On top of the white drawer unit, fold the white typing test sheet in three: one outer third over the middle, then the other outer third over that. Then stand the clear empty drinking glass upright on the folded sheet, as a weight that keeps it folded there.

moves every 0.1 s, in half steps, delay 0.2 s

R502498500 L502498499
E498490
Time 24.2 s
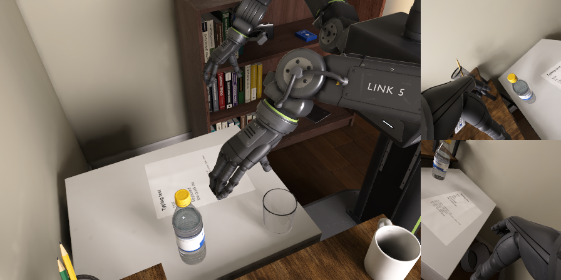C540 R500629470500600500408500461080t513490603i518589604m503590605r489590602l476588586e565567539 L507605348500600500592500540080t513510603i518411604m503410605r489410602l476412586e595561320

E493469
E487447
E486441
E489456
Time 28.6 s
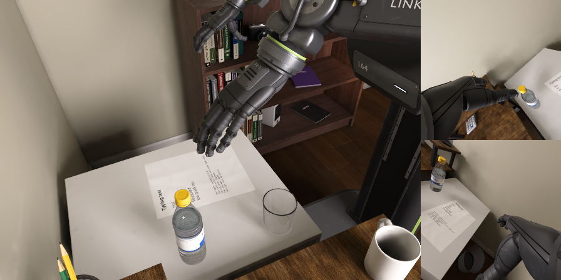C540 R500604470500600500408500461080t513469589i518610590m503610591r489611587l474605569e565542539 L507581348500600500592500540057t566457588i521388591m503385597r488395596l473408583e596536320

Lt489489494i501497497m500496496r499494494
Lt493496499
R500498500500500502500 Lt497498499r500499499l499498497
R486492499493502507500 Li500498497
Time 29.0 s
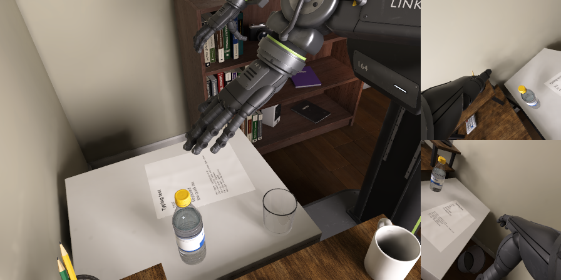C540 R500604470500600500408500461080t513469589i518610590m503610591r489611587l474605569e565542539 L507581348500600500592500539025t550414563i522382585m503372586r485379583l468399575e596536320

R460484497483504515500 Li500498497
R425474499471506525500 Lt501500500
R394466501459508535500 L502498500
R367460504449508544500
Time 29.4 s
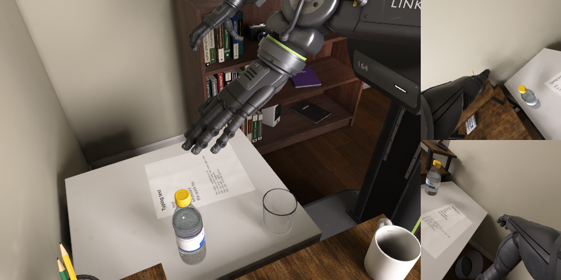C540 R496603470495600494408493462080t513469589i518610590m503610591r489611587l474605569e565543539 L507581347500600500592500539024t547413562i522381583m503371586r485378582l467399575e596536320

R350460507444506551500 Lt499500500
R345468504443502555500
R351486491445492557500
R364512465453480555500 Lt498499500
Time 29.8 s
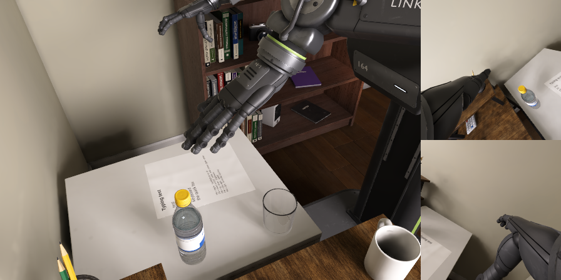C540 R472596469470590467412461472080t513469589i518610590m503610591r489611587l474605569e560556543 L507580348500600500592500539025t549414562i522381583m503371586r485378582l467399575e596536320

R387542427464466550500 Lt498499500
R416572383478450543500e388634421
R448596338496434536500e379608393 Lt501500500
R487620303518418526500e377584370 Lt501500500
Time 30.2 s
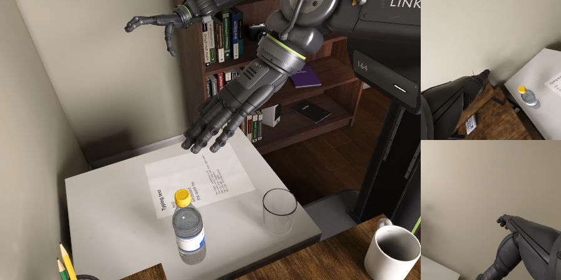C540 R449599462453566441432431477080t513469589i518610590m503611591r489611587l474605569e546580541 L507580348500600500592500539024t546413563i522381583m503371586r485378582l467399574e596536320

R524644289538410517500e384562353
R553654300555408510500e396538345 Lt501500500
R568654329570412505500e411514343
R568642370581420503500e424494346 Lt499500500
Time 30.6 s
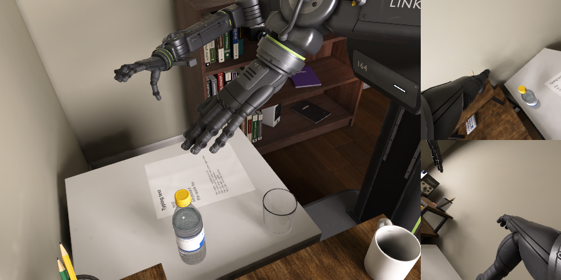C540 R447619430475566429462426445080t513469589i518610590m503611591r489611587l474605569e526596521 L507580348500600500592500540024t547413562i522381583m503371586r485378582l467399574e596536320

R554622414587432504500e441478355 Lt497499500
R537596454586446506500e457470370
R519568483578460506500e469468389 Lt499500500
R508542499566474506500e480472411
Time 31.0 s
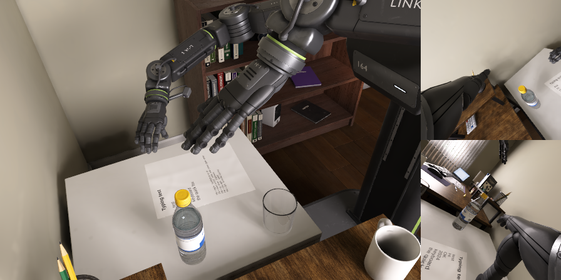C540 R458644409501592460498460408080t513469589i518610590m503611591r489611587l474605569e513598496 L507580347500600500592500540024t546413562i522381583m503371586r485378582l467398574e596536320

R501522506550484507500 Ll499498498
R499510506530492505500 Lt501500500i500498498
Li500498497l500498497
Ll500498498
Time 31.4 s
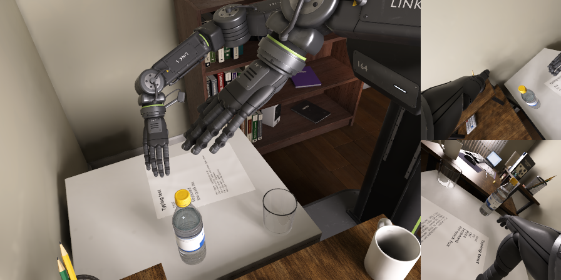C540 R459653410501600496514496401080t513469589i518610590m503611591r489611587l474605569e509593480 L507580347500600500592500539024t546413562i522380583m503371586r485378582l466397573e596536320

R502498502502500500500 Li500498497l500500499
Li500498498l500501501
Ll500501501
hold
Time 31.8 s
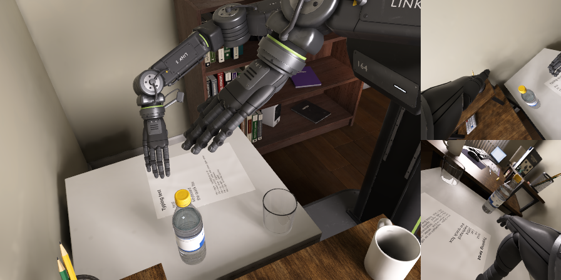C540 R459653410500600500515500401080t513469589i518610590m503611591r489611587l474605569e509592478 L507580347500600500592500539024t547413562i522380583m503371586r485378582l466396571e596536320

Li500499498
R504498501
R506496501 Li500501500
Li500501501
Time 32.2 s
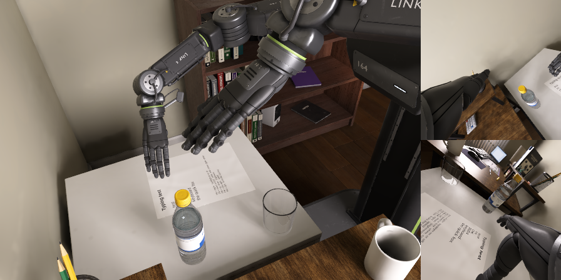C540 R459653410500600500515500401080t513469589i518610590m503611591r489611587l474605569e509592478 L507580347500600500592500539025t547413562i522379580m503371586r485378582l467397571e596536320

hold
hold
R502502500 L513518521500504500500
R502506500 L523538541500510500500
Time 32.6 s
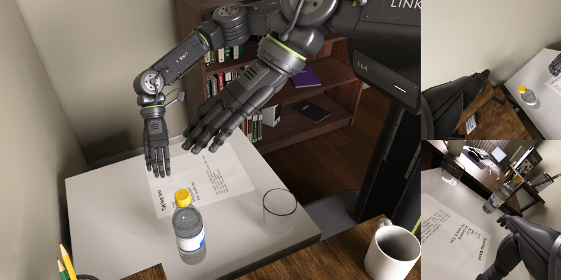C540 R459653410500600500515500401080t513469589i518610590m503611591r489611587l474605569e509591479 L507580347500600500592500539025t547413562i522379581m503371586r485378582l467397571e596536320

R504512501 L536566568500516500500
R504516501 L545586587500522500500
R502520500 L552600603500526500500e475516504
R502520500 L556606608502528500500e464516510
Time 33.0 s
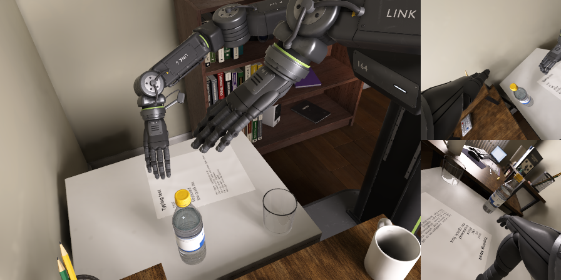C540 R459654410500600500515500401080t513469589i518610590m503611591r489611587l474605569e509592478 L511588355500600500594500534025t547413562i522379581m503371586r485378582l466397571e596537319

R502522500 L556606608502528500500
R504520501 L558606608502528498500
R504520501500498502500 L558608608502528498500
R502520500 L558608608502526498500
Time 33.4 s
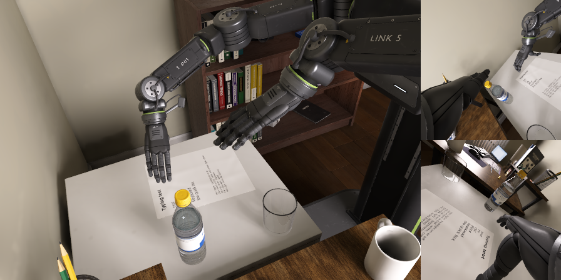C540 R459658410500600500515500401080t513469589i518610590m503611591r489611587l474605569e509594477 L519606373499600499598501518025t547413562i522379581m503371586r485378582l466397571e590540320

R502520500 L562606607502526500500e416546548
R502522500 L564604605502526500500
R502520500 L569602604502524500500
R502520500 L568602604500524500500
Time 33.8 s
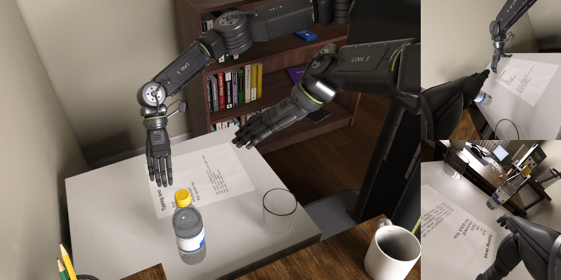C540 R459662410500600500516500401080t513469589i518610590m503611591r489611587l474605569e510596476 L529625391500600499600500503025t547413562i522379581m503371586r485378582l466397571e577546326

R504520499 L570604604500524500500e413590586
R504520501 L571604602502524500500e422596592
R504520501 L571602602502524500500
R502518500 L569602602502524500500e449624592
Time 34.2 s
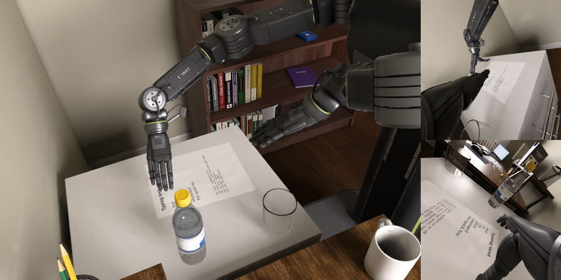C540 R459666410500600500516500401080t513469589i518610590m503611591r489611587l474605569e510599474 L540643409500600499599500489025t547413562i522379581m503371586r485378582l466397571e562559339

R502520500 L569600600502524500500e473656572
R504518499 L564594595502522500500e496672554
R504514499 L553576575502516500500e506636544
R504510499 L539554552500512500500e509586540
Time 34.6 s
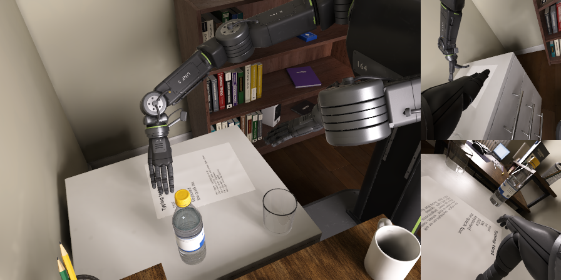C540 R459669411500600500515500401080t513469589i518610590m503611591r489611587l474605569e511601472 L551660426500600500597500475025t547413562i522379581m503371586r485378582l466397571e552580355

L523530529
hold
hold
hold
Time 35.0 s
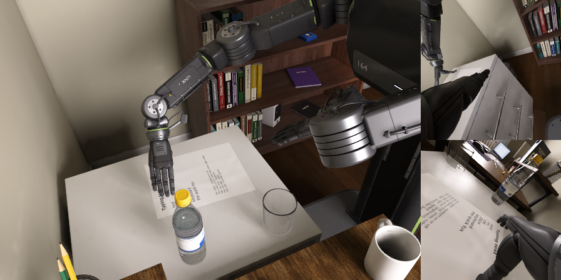C540 R459671411500600500515500401080t513469589i518610590m503611591r489611587l474605569e511602471 L557669435500600499595500468025t547413562i522379581m503371586r485378582l466397571e553598362

L502500498
hold
hold
hold
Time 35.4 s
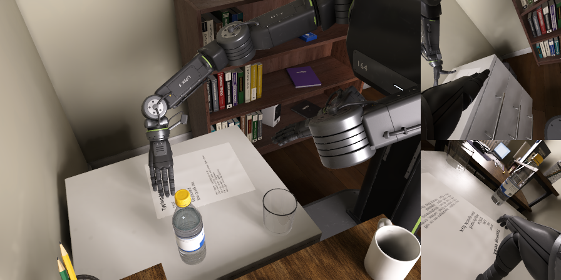C540 R459671410500600500516500401080t513469589i518610590m503611591r489611587l474605569e511602471 L558669435500600500595500468025t547413562i522379581m503371586r485378582l466397571e553598363

R502496498
hold
hold
hold
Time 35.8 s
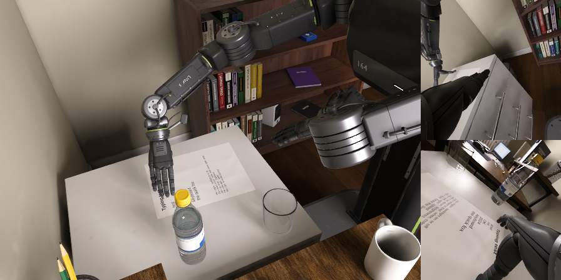C540 R459671410500600500516500401080t513469589i518610590m503611591r489611587l474605569e511602471 L558669435500600500595500468025t547413562i522379581m503371586r485378582l466397571e553598363

R504504499 L502514502e507520495
R504512499 L501530506e516544493
R502524498 L500554510e526570489
R500532498 L498570512e539588487
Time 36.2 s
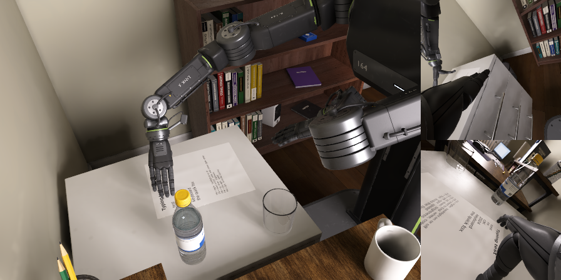C540 R459672410500600500516500401080t513469589i518610590m503611591r489611587l474605569e511602470 L558671436500600500595500468025t547413562i522379581m503371586r485378582l466397571e553599363

R500536498 L498580510e550596483
R500534498 L501578506e556594482
R500528498 L502566502e550574485
R502518498 L502548502e537552488
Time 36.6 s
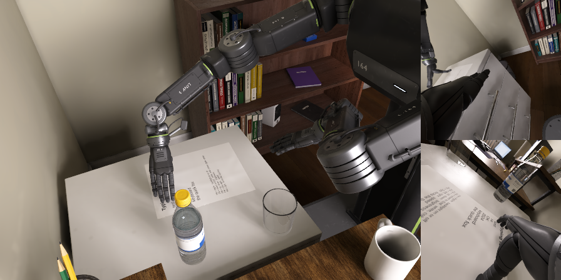C540 R459677410500600500516500401080t513469589i518610590m503611591r489611587l474605569e513605465 L557682438500600499595500468025t547413562i522379581m503371586r485378582l466397571e559613361

R504508499 L502526500e522528492
Re504504487
hold
Rt500500501
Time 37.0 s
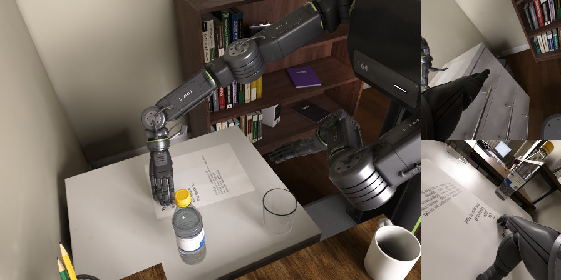C540 R458680410500600499515499401080t513469588i518610590m503611590r489611587l474605569e516608455 L557690438500600500595500468025t547413562i522379581m503371586r485378582l466397571e566623360

hold
Rm500499501
R511506504
R525506511
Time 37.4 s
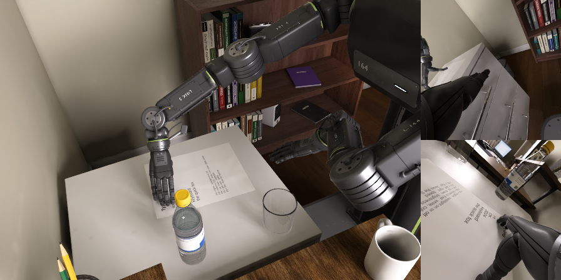C540 R458680410500600499515499401080t513468589i518610590m503611590r489611587l474605569e516608455 L557690438500600500595500468025t547413562i522379581m503371586r485378582l466397571e566624359

R543506518502496500500 L500500500
R566508526500494498500m501499502
R580508531500492498500
R587508534500492498500m502498503
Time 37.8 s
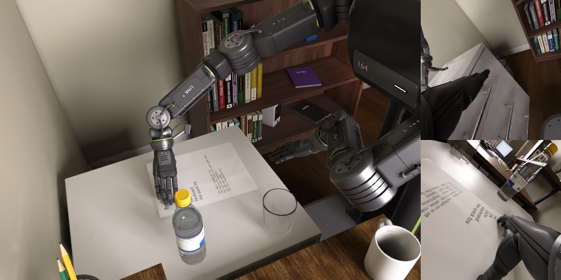C540 R462680411499600500516500401080t511469589i518610589m502612589r489611587l474605569e513607466 L557690438500600500595500468025t547413562i522379581m503371586r485378582l466397571e566624359

R590508533500492498500t503500500
R588508532500492498500t504500500
R576508528m503497502
R559508523t504500500m503497502
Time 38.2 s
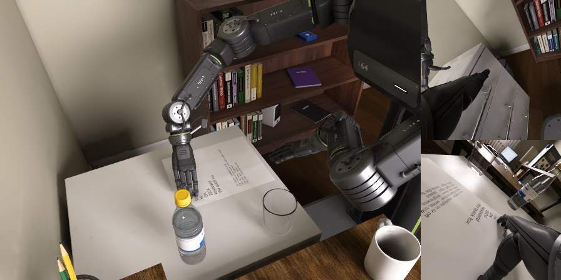C540 R475680416498600499520500402080t511469589i518610589m502612590r489611587l474605569e513604485 L557690438500600500595500468025t547413562i522379581m503371586r485378582l466397571e566624359

R542508516503496496500t504500501m503497503
Rm503497503
hold
Rm503496503
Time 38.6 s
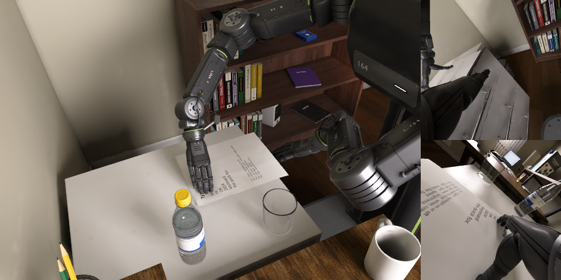C540 R483680419499600499523500403080t513469589i518610589m503612590r489611587l474605569e514602494 L557690438500600500595500468025t547413562i522379581m503371586r485378582l466397571e566624359

hold
Rm502496503
hold
L498498498
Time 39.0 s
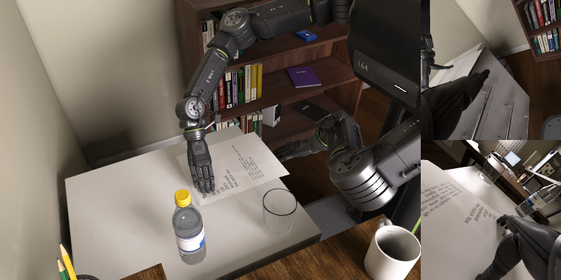C540 R484680419499600499523500403080t513469589i518610589m504611590r489611587l474605569e514602495 L557690438500600500595500468025t547413562i522379581m503371586r485378582l466397571e566624359

Rt502500500 L489496496e508504489
Rm501495503 L481490492e512508480
L481468492
Rt501501500 L487442494
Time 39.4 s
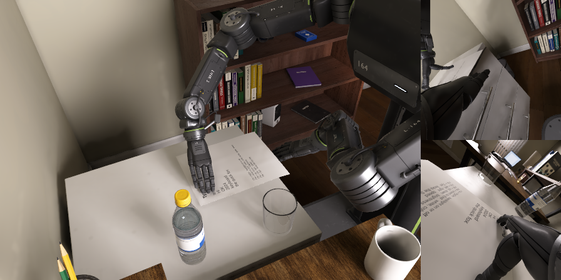C540 R484680419499600499523500403080t513469589i518610589m504611590r489611587l474605569e514602495 L556690438500600500595500468025t547413562i522379581m503371586r485378582l466397571e566624359

L487426494
L483422493e472450485
L474424489e468442484
Rm501495504 L462426483e471438479
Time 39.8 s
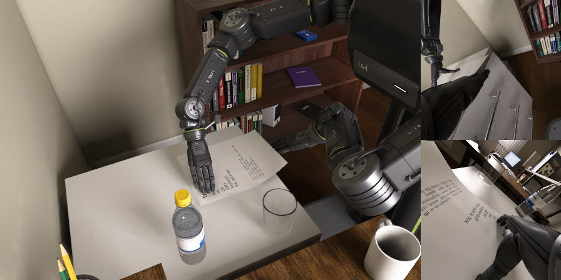C540 R484680419499600499523499403080t513469588i518610589m504611590r489611587l474605569e514602495 L553681437500600500595500468025t547413562i522379581m503371586r485378582l466397571e566622356

L453434479e479444472
Rt501501501 L445442476e485450469
L438456470e490454468
Rt500501501 L432468469e496462467
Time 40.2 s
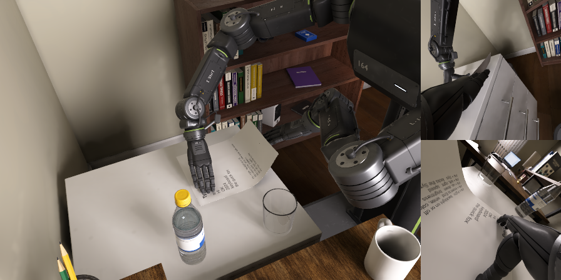C540 R484680419499600499523499403080t513469588i518610589m504611590r489611587l474605569e514602495 L546669434500600500595500468025t547413562i522379581m503371586r485378582l466397571e561612352

Rm501494504 L428492469501500504500e501474470
L430514469503500509500e513500472
L436538470504500511500e520522477
L444552474506500513500e524532482
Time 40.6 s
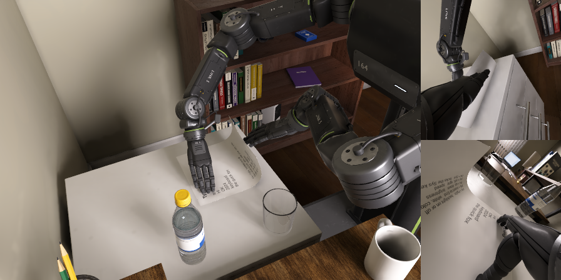C540 R484680419499600499523499403080t513469588i518610589m504611591r489611587l474605569e514602495 L535664429499600500595501468025t547413562i522379581m503371586r485378582l466397571e560606347

L457562480505500515500e524538490
Rt500501502 L468566484505500517500e525544496
L481558491505500515500e522540500
L491544494504500513500
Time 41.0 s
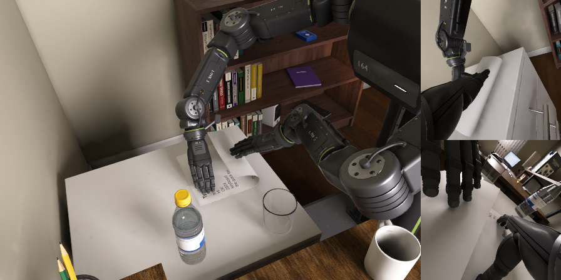C540 R484680419499600499523499403080t513469588i518610589m503611591r489611587l474605569e514602495 L525673425492600503594509468025t547413562i522379581m503371586r485378582l466397571e564610344

L498526498
L500512498501500504500
Rm501493504 L502504500
hold
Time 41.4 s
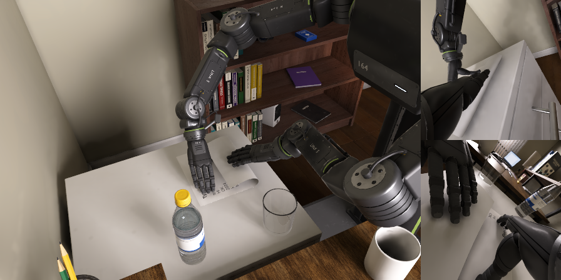C540 R484680419499600499523499403080t513469589i518610589m503611591r489611587l474605569e514602495 L523680424485599504594515468025t547413562i522379581m503371586r485378582l466397571e567615344

hold
hold
hold
Rt500501501
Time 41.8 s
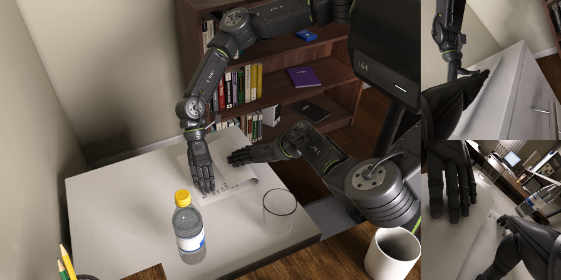C540 R484680419499600499523499403080t513469589i518610589m503611591r489611587l474605569e514602495 L523680424485599505593516468025t547413562i522379581m503371586r485378582l466397571e567616344

L498500500
hold
hold
Rt500501501 L500498500
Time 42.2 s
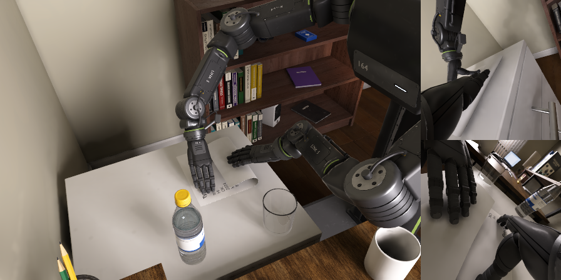C540 R484680419499600499523499403080t513469589i518610589m503611591r489611587l474605569e514602495 L523680424485599505593516468025t547413562i522379581m503371586r485378582l466397571e567616344

hold
hold
Rm501492504 L500506500502500502500
Rt499501501 L500512500503500507500
